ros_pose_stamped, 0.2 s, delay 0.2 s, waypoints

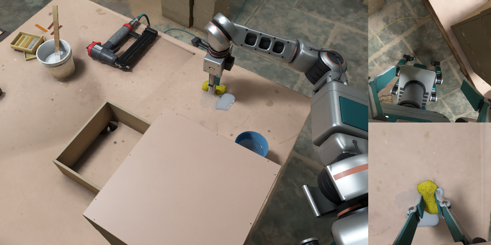R 340 -765 18, 0 0 -100, -64 -77 0, 25. L 427 -53 208, -6 0 -100, 1 -100 0, 144. Camera 613 -97 945, -12 -51 -85, -97 24 0
right_pose: {position: {x: 0.3400, y: -0.7651, z: 0.0184}, orientation: {x: -0.940, y: 0.342, z: -0.001, w: 0.002}}
right_gripper: {position: 0.0251}
left_pose: {position: {x: 0.4273, y: -0.0530, z: 0.2081}, orientation: {x: 0.999, y: 0.003, z: -0.033, w: 0.002}}
left_gripper: {position: 0.1440}

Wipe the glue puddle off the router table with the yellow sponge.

right_pose: {position: {x: 0.3227, y: -0.7833, z: 0.0174}, orientation: {x: -0.941, y: 0.340, z: -0.002, w: 0.001}}
right_gripper: {position: 0.0241}
left_pose: {position: {x: 0.4271, y: -0.0535, z: 0.2083}, orientation: {x: 1.000, y: 0.003, z: -0.027, w: 0.001}}
